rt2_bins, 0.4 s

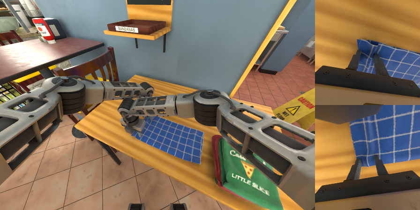R 414 113 14, 4 -2 -100, -39 -92 0, 37. L 522 55 14, 1 1 -100, -39 -92 -1, 36. Base. Head 0 45. Camera 120 0 522, 71 0 -71, 0 -100 0

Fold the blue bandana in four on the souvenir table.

0 128 128 128 129 127 128 194 128 127 128 128 128 128 190 128 128 128 128 128
